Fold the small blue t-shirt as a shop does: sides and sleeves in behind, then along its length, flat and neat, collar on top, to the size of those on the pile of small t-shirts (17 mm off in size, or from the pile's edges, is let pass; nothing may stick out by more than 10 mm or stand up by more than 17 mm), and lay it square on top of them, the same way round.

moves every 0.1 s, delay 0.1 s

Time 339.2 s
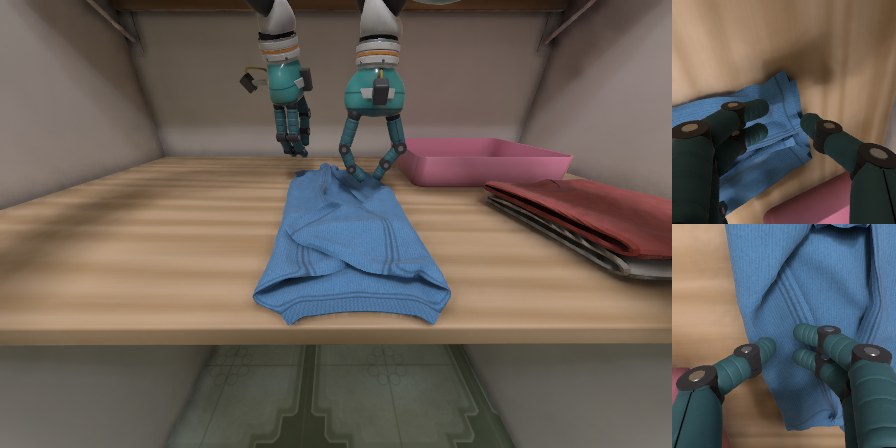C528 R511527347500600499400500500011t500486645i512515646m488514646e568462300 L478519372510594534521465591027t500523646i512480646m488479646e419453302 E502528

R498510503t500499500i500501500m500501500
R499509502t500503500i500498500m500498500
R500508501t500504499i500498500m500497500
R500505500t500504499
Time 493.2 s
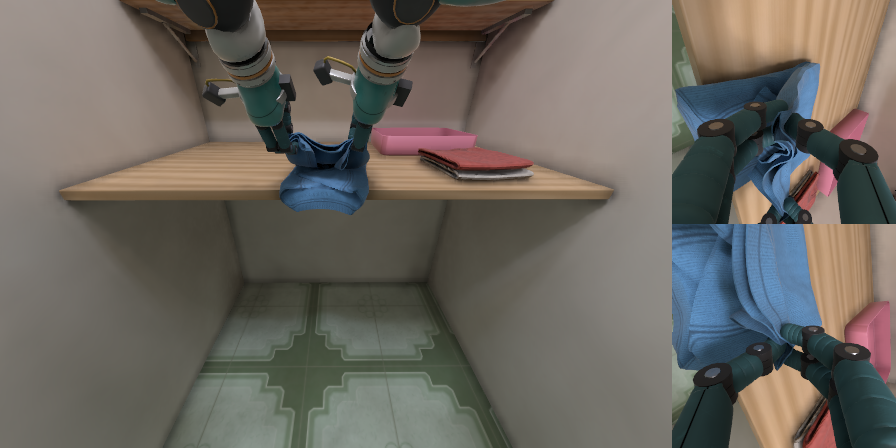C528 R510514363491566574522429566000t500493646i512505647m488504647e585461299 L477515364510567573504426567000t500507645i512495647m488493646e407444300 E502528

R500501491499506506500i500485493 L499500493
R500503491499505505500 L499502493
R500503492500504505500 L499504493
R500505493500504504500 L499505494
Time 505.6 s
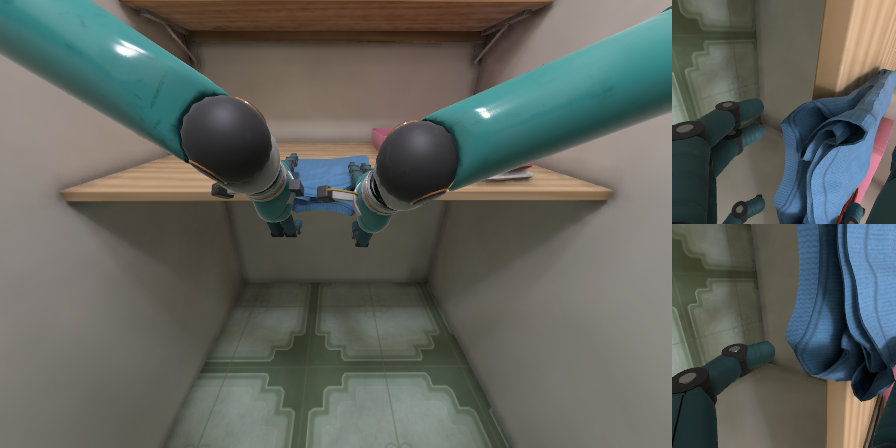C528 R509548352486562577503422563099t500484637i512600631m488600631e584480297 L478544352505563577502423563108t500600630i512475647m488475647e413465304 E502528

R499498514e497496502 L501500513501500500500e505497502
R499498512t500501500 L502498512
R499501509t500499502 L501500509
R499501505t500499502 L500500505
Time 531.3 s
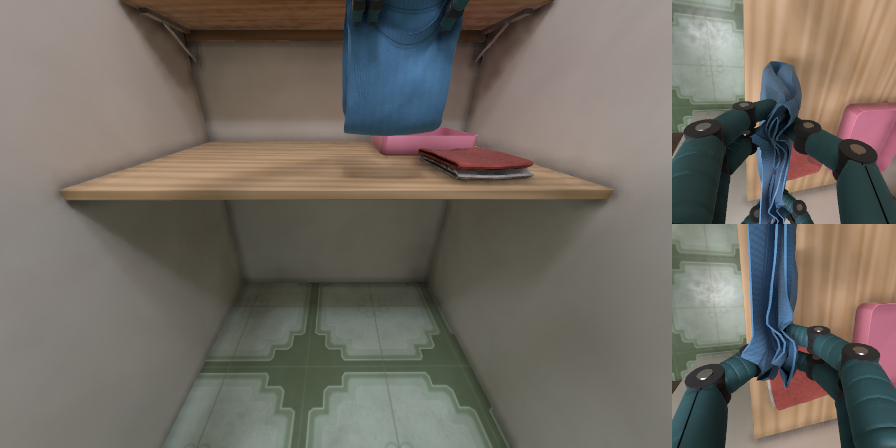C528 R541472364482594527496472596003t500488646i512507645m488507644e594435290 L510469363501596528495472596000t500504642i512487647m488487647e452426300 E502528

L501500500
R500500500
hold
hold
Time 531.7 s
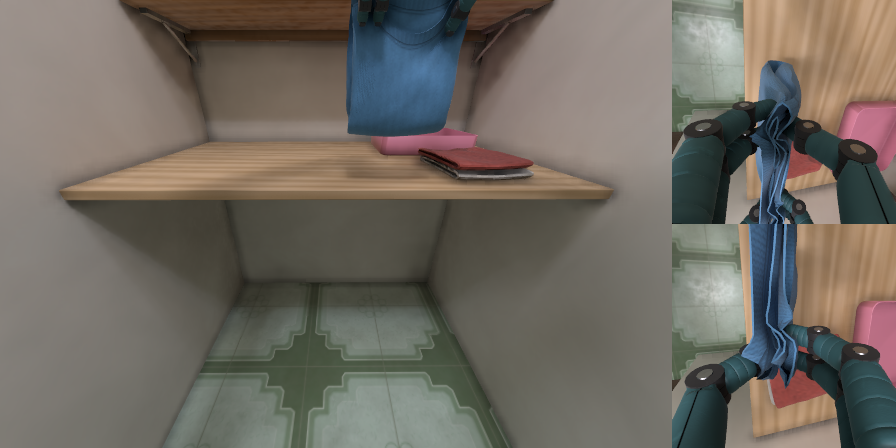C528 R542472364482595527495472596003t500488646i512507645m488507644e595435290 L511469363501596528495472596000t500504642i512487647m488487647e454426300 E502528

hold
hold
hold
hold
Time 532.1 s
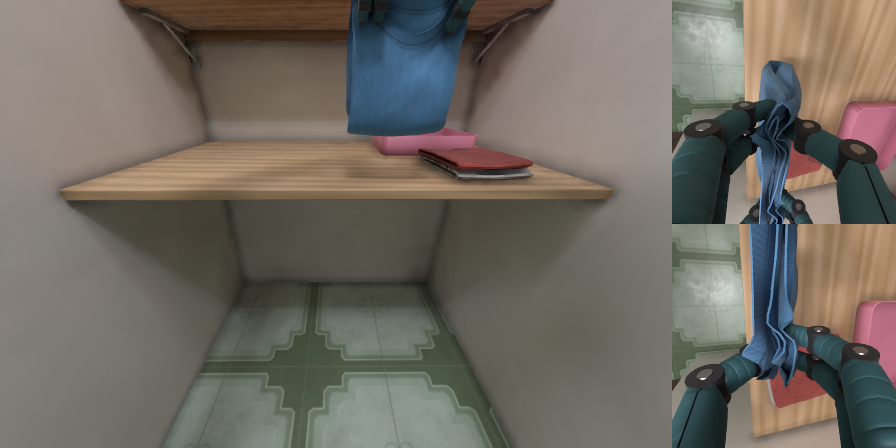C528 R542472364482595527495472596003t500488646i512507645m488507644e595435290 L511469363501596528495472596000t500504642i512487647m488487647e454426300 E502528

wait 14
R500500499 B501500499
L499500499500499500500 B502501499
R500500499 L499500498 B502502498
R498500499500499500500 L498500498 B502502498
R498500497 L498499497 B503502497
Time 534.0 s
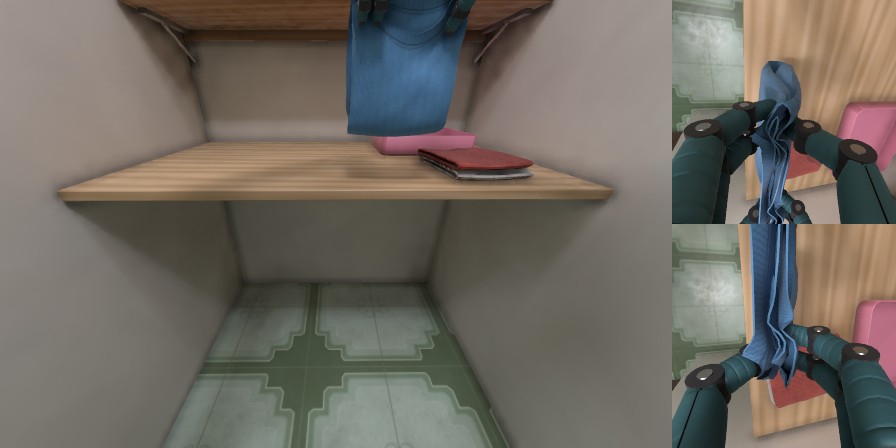C528 R543474361481595527495472596003t500488646i512507645m488507644e596437287 L512472360501596528494472596000t500504642i512487647m488487647e454428297 E502528

R499500497 L499499496500499500500 B504502496
R499500498499499500500 L499500496 B504503495
R498500497 L498501496499499500500e495496498 B505504495
R497500496500499500500 L496500495e495494498 B505504495
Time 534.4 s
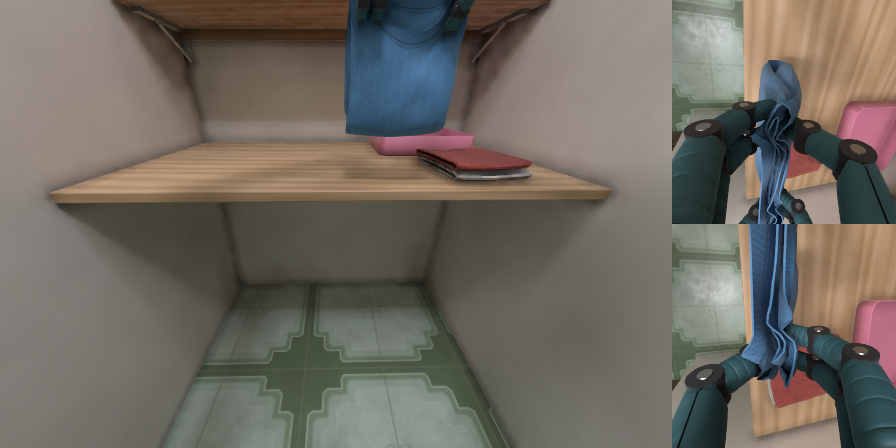C528 R542474360481595526493472596003t500488646i512507645m488507644e596437287 L511471358501596528493472596000t500504642i512487647m488487647e453427297 E502528

R498500496500499500500 L496499494500499500500e494495499 B506504494
R498501495500498500500 L498501494500498500500 B506504494
R498500495 L498500494 B507505493
R497499495500499500500 L496499493500498500500 B508506493
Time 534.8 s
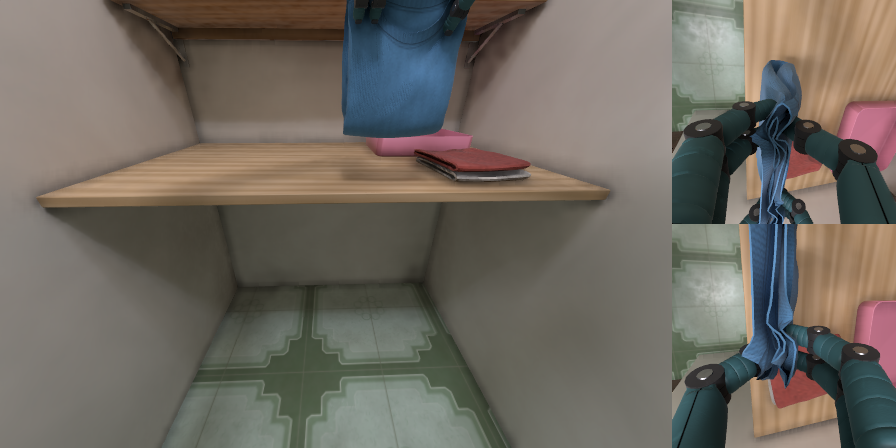C527 R538468359480595526491472596003t500488646i512507645m488507644e594431288 L506466357500596528491472596000t500504642i512487647m488487647e447419297 E502528

R496499494500498500500 L496500492 B508506492
R496500494 L496501492499498500500 B508506491
R497500494500498500500 L497500492 B509506491
R497500493500498500500 L497499491500498500500 B510507491
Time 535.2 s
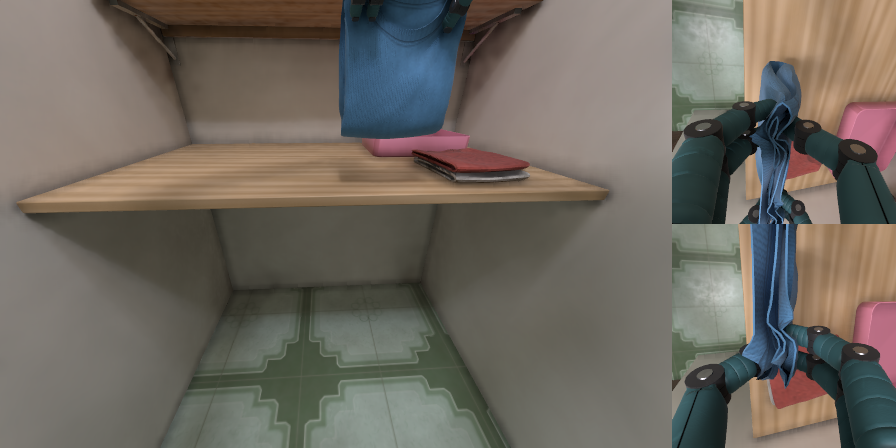C528 R541472352480595526490472595003t500488646i512507645m488507644e599435282 L509469349500596528489473595000t500504642i512487647m488487647e448421292 E502528

R496500493499498500500 L496500491500498500500 B510507490
R496500493499498500500 L495500491500498500500 B510507489
R496500492500497500500 L496500489500498500500 B511507489
R497500492500497500500 L497500489500498500500 B511508489
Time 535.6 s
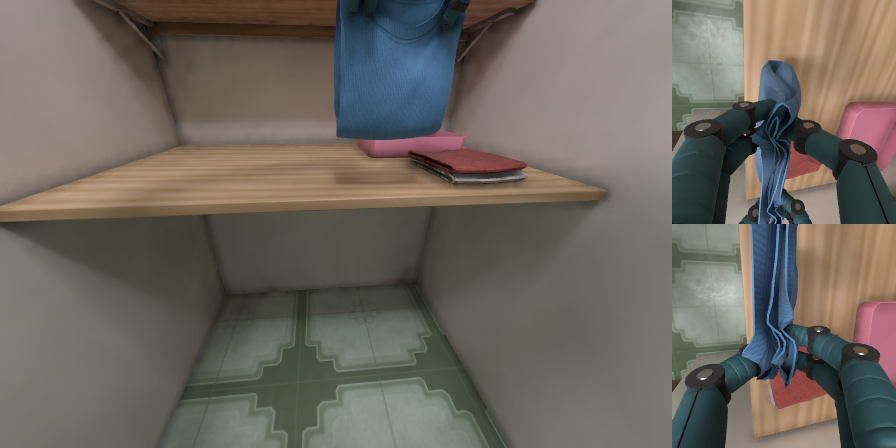C528 R538474356479595524486472595003t500488646i512507645m488507644e600437288 L507471351499596528485472595000t500504642i512487647m488487647e444422297 E502528

R496500492 L496500490499497500500 B511508489
R495500491500498500500 L495500489499497500500 B512509488
R496500491500497500500 L496499488500498500500 B512509488
R496500491499497500500 L496500488500498500500 B513509487
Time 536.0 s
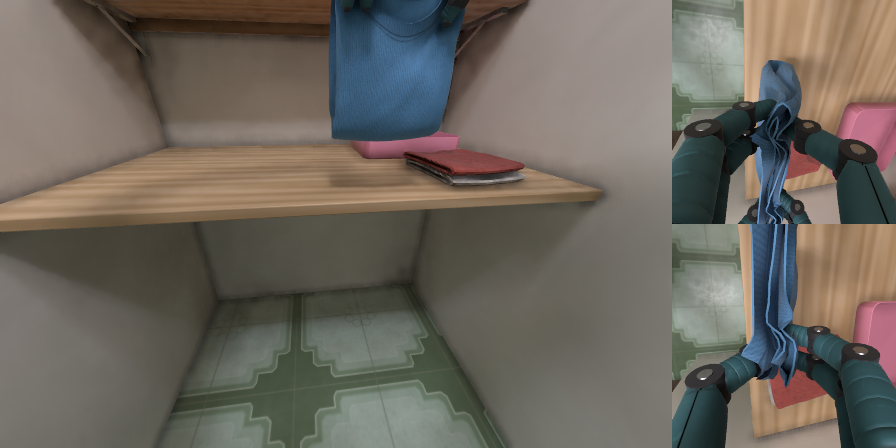C527 R537472351478594524482472594003t500488646i512507645m488507644e602435287 L506470345498596528481472594000t500504642i512487647m488487647e441419295 E502528

R496500490499497500500 L496500487499497500500 B513509487
R496500491500497500500e503495496 L496500487499497500500 B513509487
R496500490500497500500e503495496 L496500487500497500500 B513509487
R496499489500497500500e503498497 L496500487500497500500 B513509487
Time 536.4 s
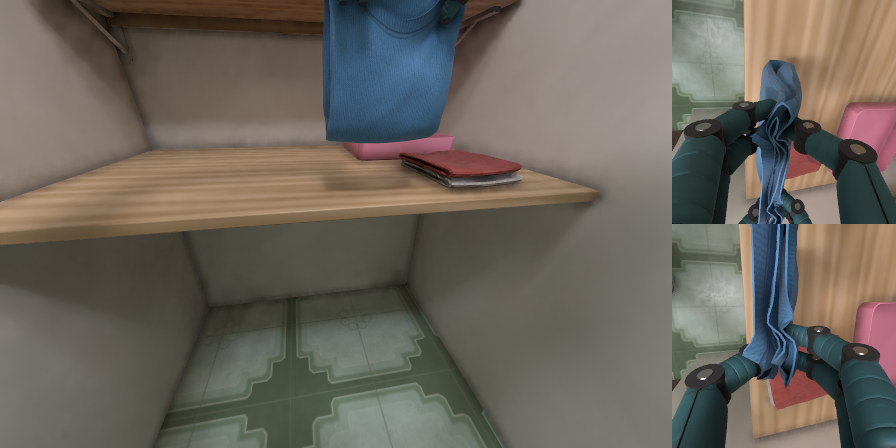C528 R535472345477595523480472594003t500488646i512507645m488507644e602434283 L504470339497596527479473594000t500504642i512487647m488487647e437417294 E502528

R496501490500498500500 L496501487500497501500 B514509486
R496500490500497500500 L497499487500497500500 B514510486
R496500490500497500500 L497499487499497500500 B514510486
R496500489499497500500 L496500486499497500500 B514510486
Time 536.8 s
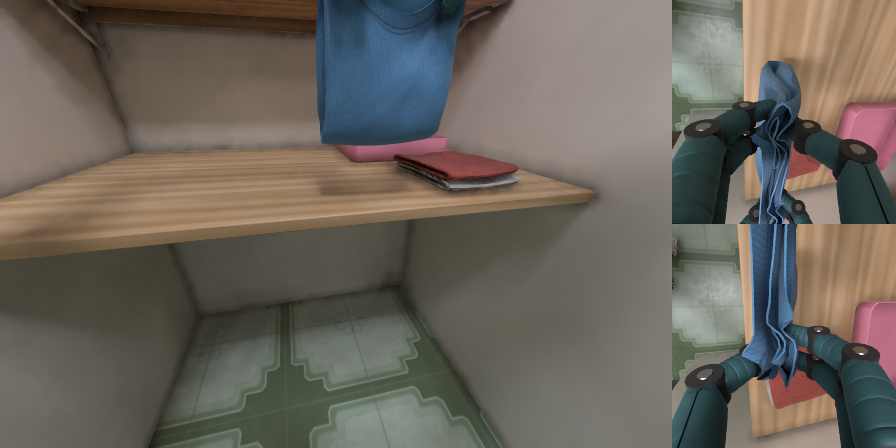C528 R534472347476594522475472592003t500488646i512507645m488507644e605434289 L504470339495596528474472592000t500504642i512487647m488487647e436415297 E502528

R496499489499497500500 L497500485500498500500 B514510486
R497500489500497500500 L498500486500498500500 B514510486
R497501489500497500500 L497500486500497500500 B514510486
R497500489500497500500 L497500486499497500500 B514510486
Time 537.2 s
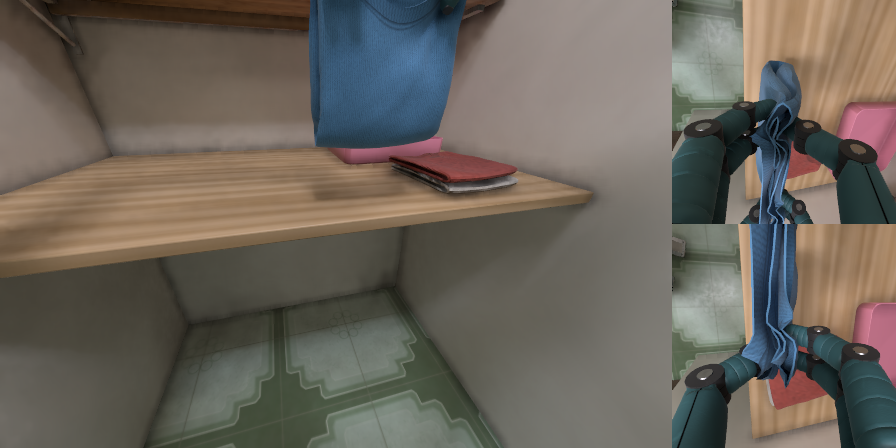C528 R531472334475595521471472592003t500488646i512507645m488507644e604434280 L501470325494596527471472592000t500504642i512487647m488487647e432413289 E502528

R497500489500497500500 L497500486499497500500 B515510486
R497500489500497500500 L498499486500497500500 B515510485
R497500489499497500500 L498500486500497500500 B514510485
R497500489499497500500 L498500486500497500500 B514510486
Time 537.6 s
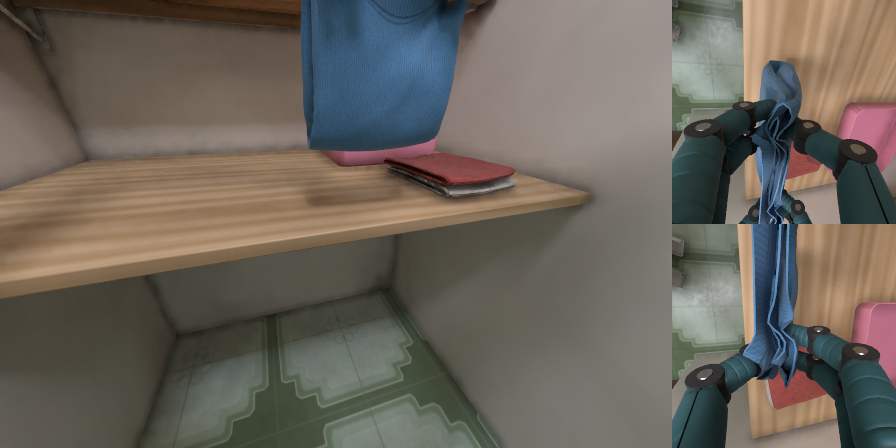C527 R530471333474594520467472590003t500488646i512507645m488507644e607432282 L501468322493596527466472590000t500504642i512487647m488487647e432410290 E502528

R497499488500497500500 L498499485500497500500e499493494 B514510486
R497500489500497499500 L498500486499497500500 B514510486
R498500490500497499500 L499500487499497500500 B513510487
R498500490500497500500 L499499486500497500500 B513509487
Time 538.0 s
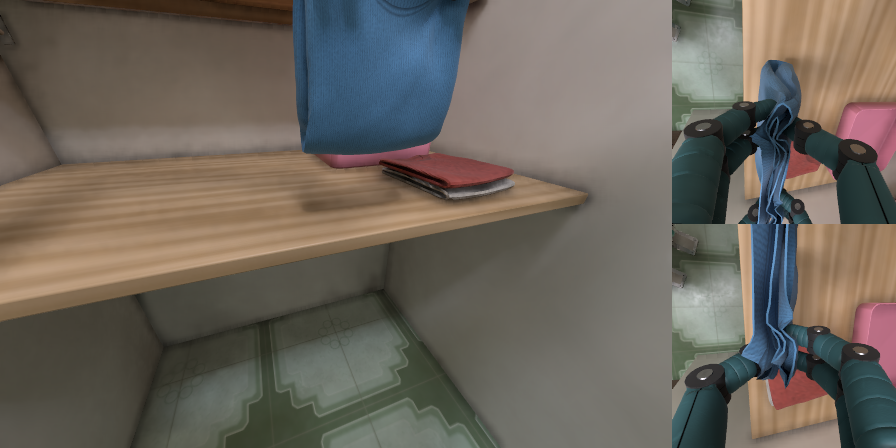C528 R524472325474595519463472589003t500488646i512507645m488507644e603434279 L495470314492596526463473589000t500504642i512487647m488487647e426409288 E502528

R498500489 L499500486500497500500 B513509487
R499500489499498500500e503496496 L499500487 B513509487
R498500490499497500500 L499500488500498500500 B513509487
R498500490500497500500 L499500488500497500500 B513509487
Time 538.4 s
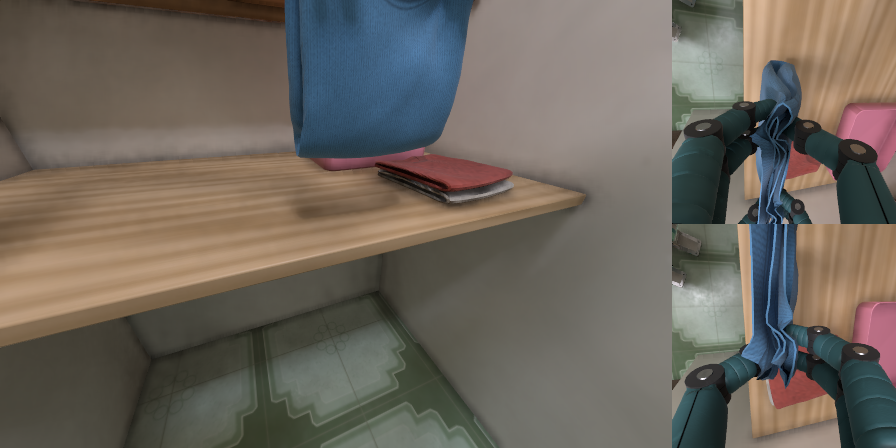C528 R529470323473595518461472588003t500488646i512507645m488507644e609431279 L500468310491596526460472588000t500504642i512487647m488487647e431405288 E502528

R499501491500497500500 L499501487499497500500 B512509488
R499499491500497500500 L500499488499498500500 B512508488
R498499491 L500499488500498500500 B512508489
R499500491500498500500 L500500489500498500500 B511508489
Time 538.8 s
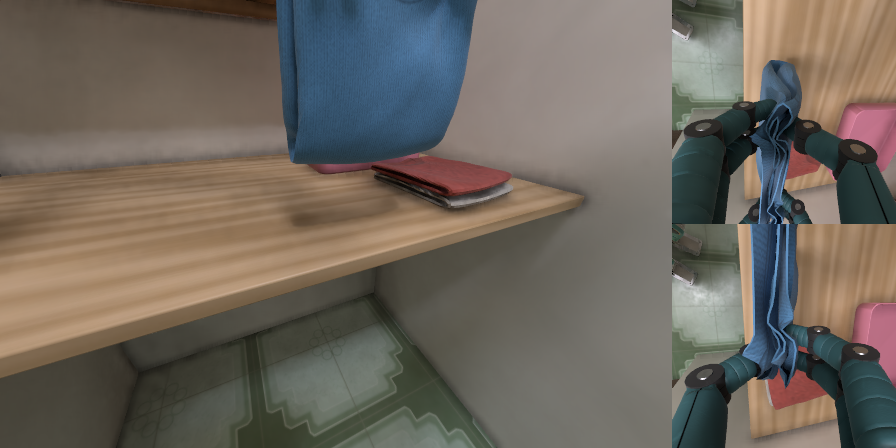C528 R525473318472595516456472585003t500488646i512507645m488507644e607433278 L496470303490596526456473585000t500504642i512487647m488487647e428406284 E502528

R499500491500498500500 L499500489500498500500 B510508489
R499500491500498500500 L499500489500497500500 B510507489
R499500492499498500500 L500500490 B510507490
R500501493499498500500 L501500491499498501500 B510507491
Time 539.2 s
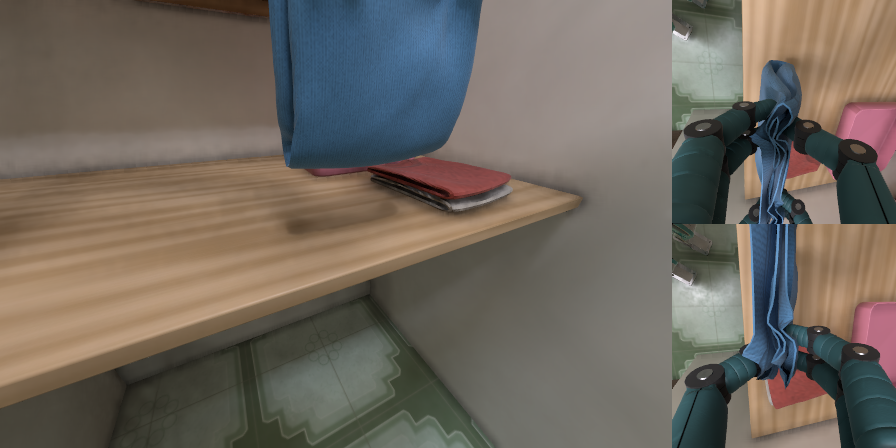C528 R523473311472595516454472584003t500488646i512507645m488507644e607433273 L495470296490596526453472584000t500504642i512487647m488487647e427405281 E502528

R500500493500498500500 L500500491499498500500 B509506491
R499499493500498500500 L500500491500498500500 B508506491
R500499493500498500500 L501500491 B508506492
R500500494500498500500 L501499492500499500500 B508505493
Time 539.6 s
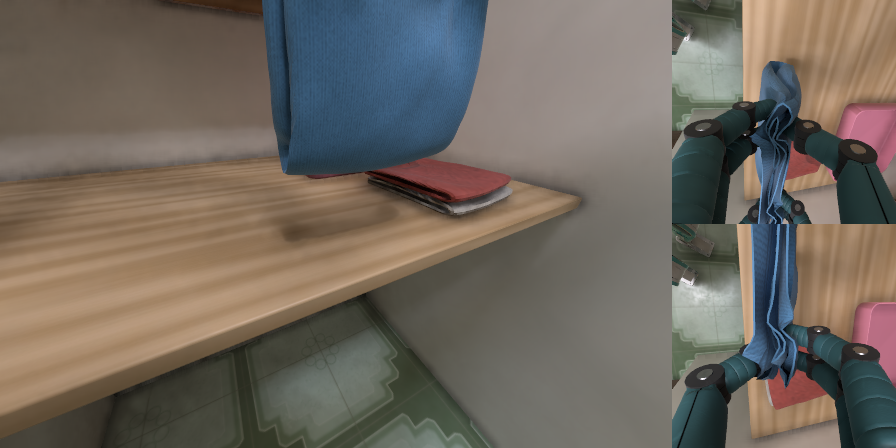C528 R528475307471595515452472583003t500488646i512507645m488507644e613435272 L501473292488596525451472583000t500504642i512487647m488487647e434406281 E502528

R500501495 L500500494 B507505493
R500500495500499500500 L500500494500498500500 B506505494
R500499495 L500500493 B506504494
R499499495500499500500 L500500493 B505503495
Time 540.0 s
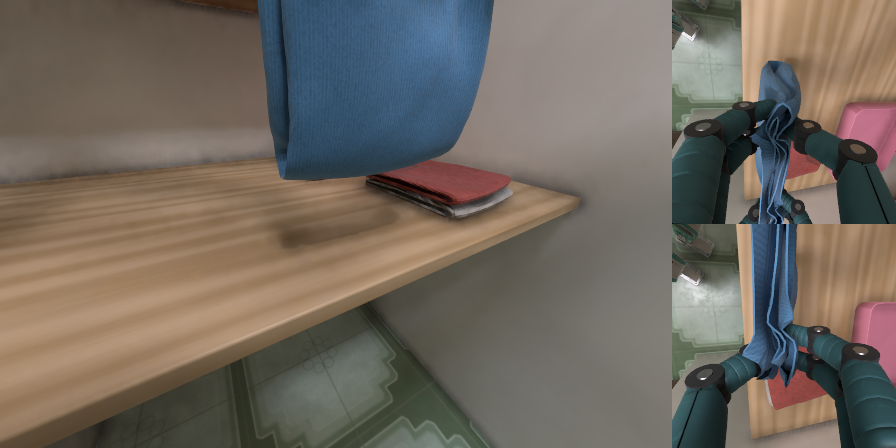C528 R521473309471595514449472581003t500488646i512507645m488507644e607433277 L494471293488596525448472581000t500504642i512487647m488487647e428403282 E502528

R500501496 L501500495499499500500 B505503495
R501501497500499500500 L501500496 B504503496
R500500497500498499500 L500500497500499500500 B504503496
L499500497 B503502497
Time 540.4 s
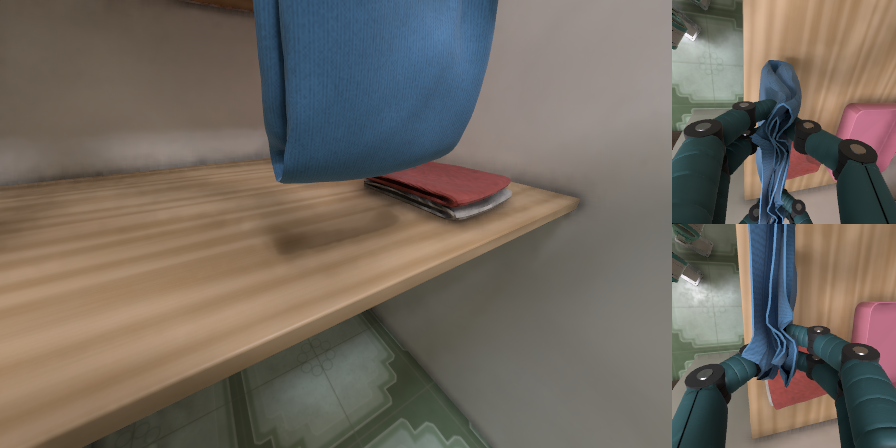C528 R524471308470594514448472581003t500488646i512507645m488507644e610431277 L497469291487596524448473581000t500504642i512487647m488487647e431400283 E502528

R500499498 L500499497 B502502497
B502502498
R500500499 L500500498
hold
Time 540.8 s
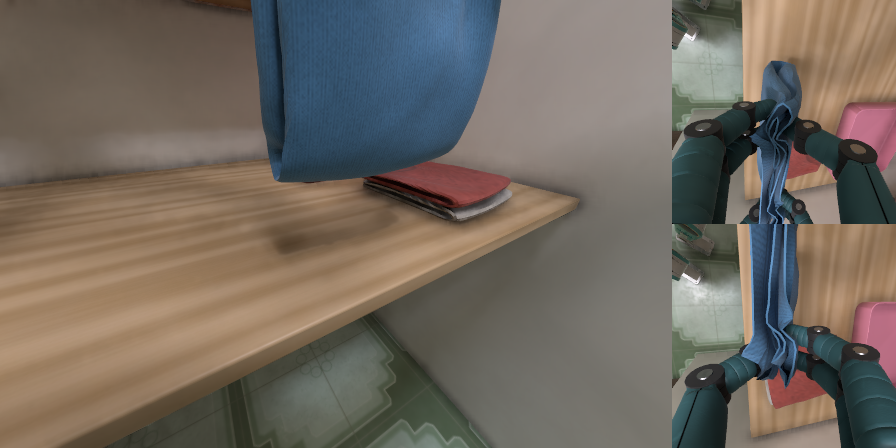C528 R529474305471595514447472580003t500488646i512507645m488507644e615434275 L502471287487596524447472580000t500504642i512487647m488487647e436403280 E502528

hold
R501500499
hold
hold
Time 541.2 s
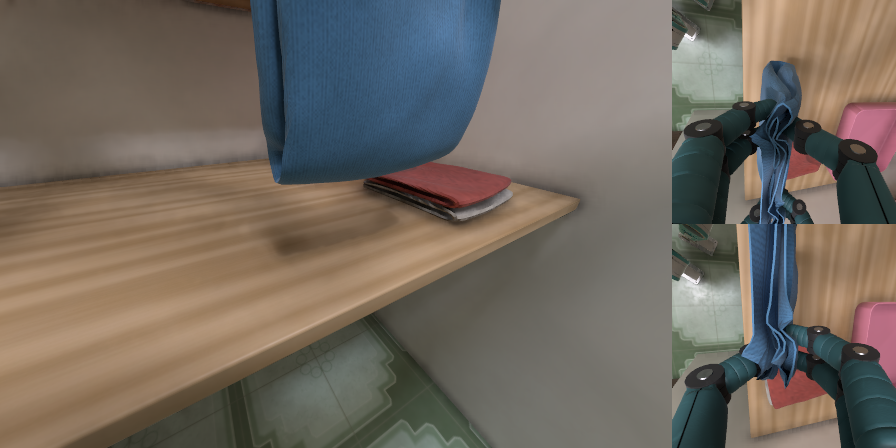C528 R528474304471595514447472580003t500488646i512507645m488507644e615434275 L502472287487596524447472580000t500504642i512487647m488487647e436403279 E502528

hold
hold
hold
R504500503 L504500503
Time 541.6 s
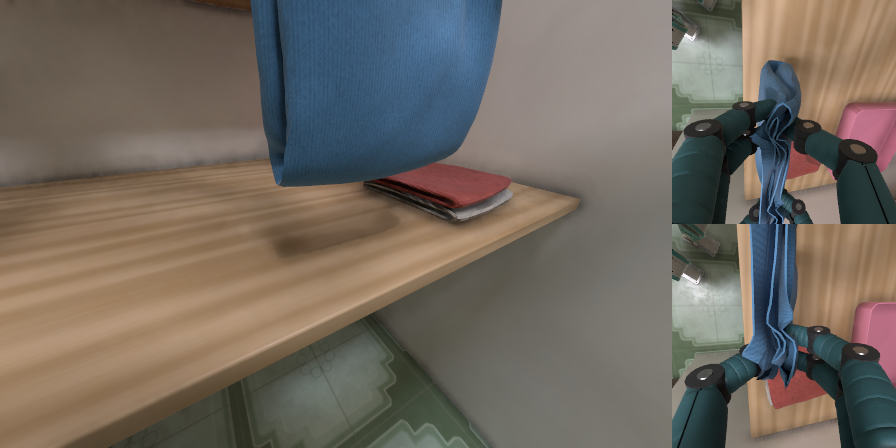C528 R528474304471595514447472580003t500488646i512507645m488507644e615434275 L502472287487596524447473580000t500504642i512487647m488487647e436403279 E502528

R509500506 L509500506e507507508
R512500508499499499500 L512500508499499499500e509512513
R512500510 L514500509e511510510
R513501511500499499500 L515500510
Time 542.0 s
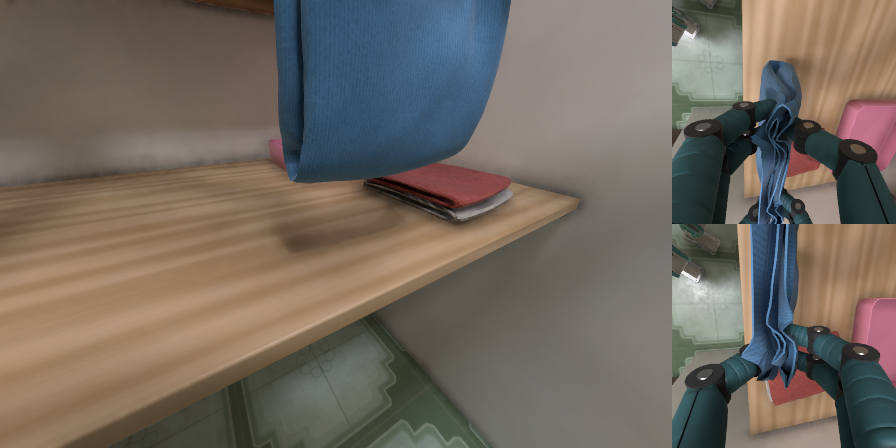C528 R532474306471595513446473580003t500488646i512507645m488507644e617435274 L506472289488596524446473580000t500504642i512487647m488487647e439406283 E502528

R516502511499499499500 L517501510500499499500
R518500511499499499500 L518501510
R518500511 L518503510499499499500
R519501512500499499500 L519502511499499499500
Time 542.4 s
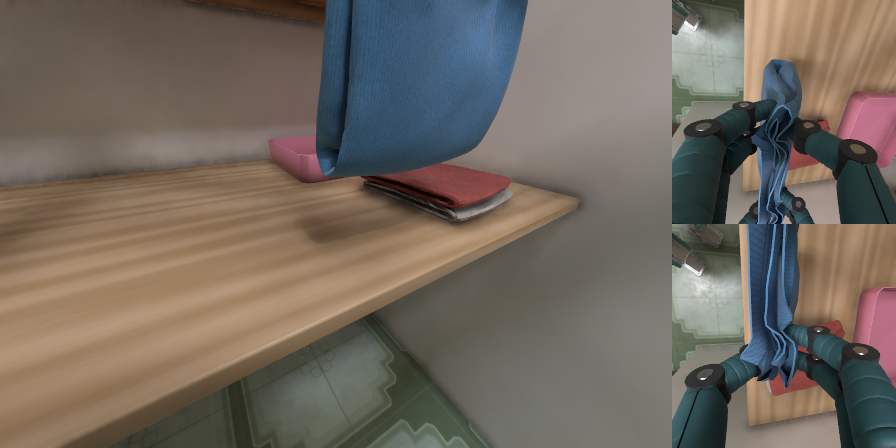C528 R538474311472595511445474579003t500488646i512507645m488507644e619436272 L513472294488597523445474579000t500504642i512487647m488487647e446408285 E502528

R521501512499499498500 L520500512499499499500
R522501512499499498500 L522500512499499499500
R521501512 L523502512500499498500
R521501513500499499500 L523502512500499498500
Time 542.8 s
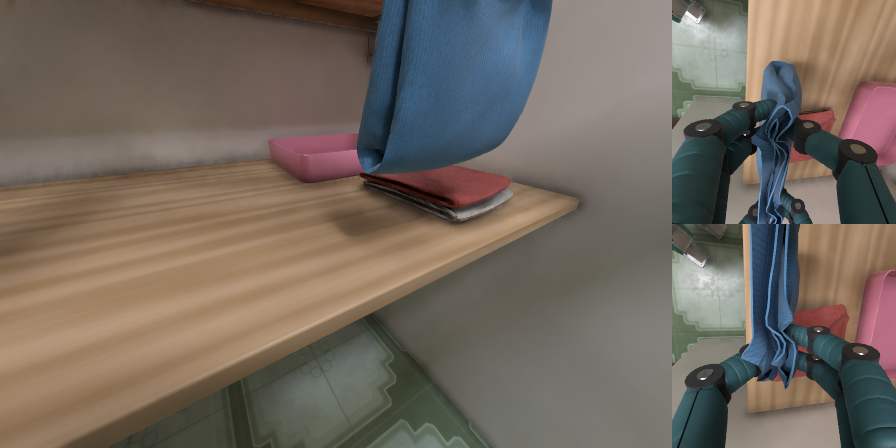C528 R547475316474596510443476579002t500488646i512507645m488507644e622438270 L522472299489597521443477579000t500504642i512487647m488487647e454410286 E502528

R523501513499498499500 L523500511499499499500
R525502514e505501494 L524500512499499499500
R528504515500499499500e505501494 L526501514500499499500
R529504514500499498500e505503495 L528502514500499499500
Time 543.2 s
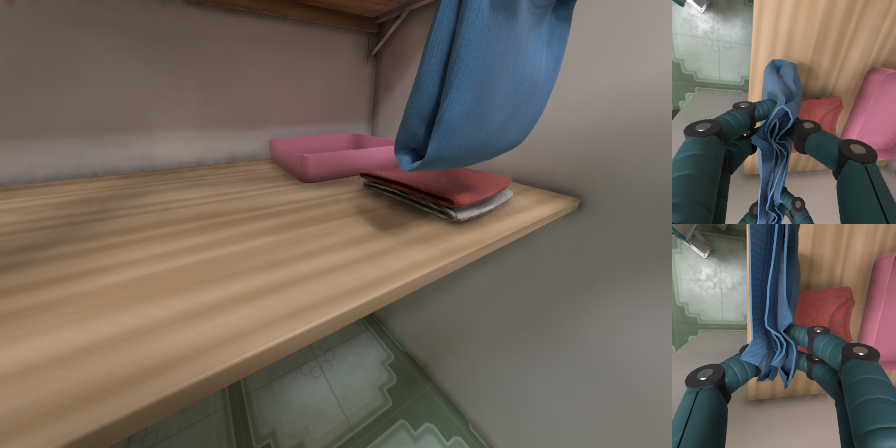C528 R557476322474596508442478578002t500488646i512507645m488507644e624439267 L532473304490598520442478578000t500504642i512487647m488487647e463413287 E502528

R528504513e504503496 L530503513500499499500
R525504513500499499500e503503497 L528504511500499499500
R523503512500499499500e501503500 L525504509500499499500
R519503510499499499500e501503500 L521503508500499499500
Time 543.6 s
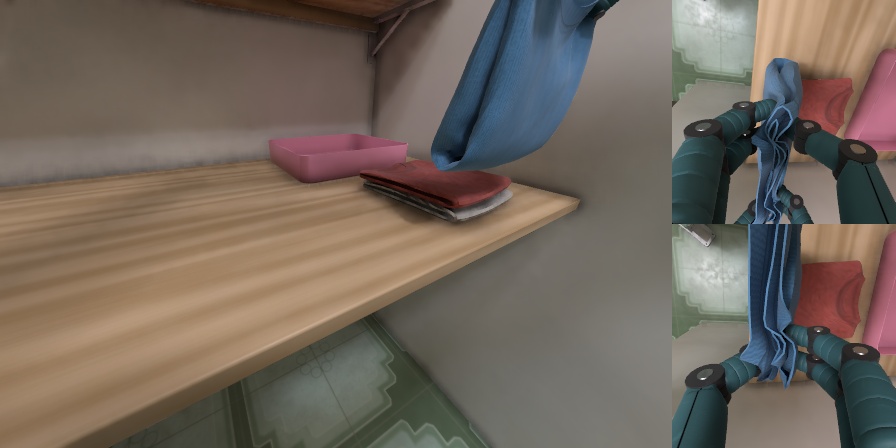C528 R569478328476597508440479577002t500488646i512507645m488507644e626441266 L544474310491598519440479577000t500504642i512487647m488487647e476419285 E502528

R516505508e501503500 L517504507500499499500
R512506506500499499500e501501499 L512505506500499499500
R508506504 L508507504500499499500
R504507504 L504508503
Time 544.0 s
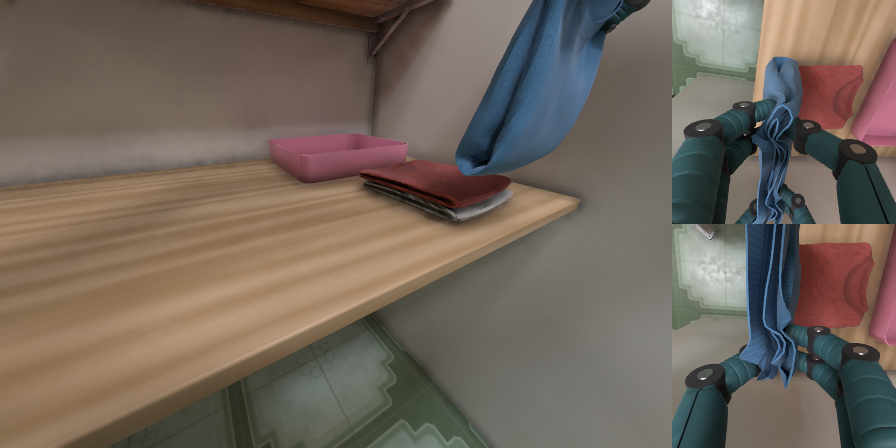C528 R576480332476597506439480576002t500488646i512507645m488507644e626442266 L552476313491598518439481576000t500504642i512487647m488487647e485423283 E502528

R502511503 L501512503
R501513502 L500514503
R500512502 L500514502
R500508501 L500508501
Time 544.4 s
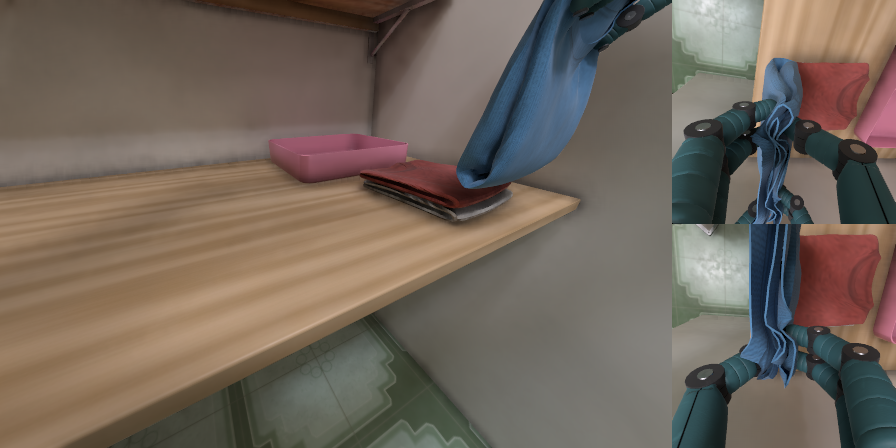C528 R578484333477597506438480576002t500488646i512507645m488507644e627443266 L553481314492598518438481576000t500504642i512487647m488487647e486426284 E502528

hold
R500500500
hold
hold
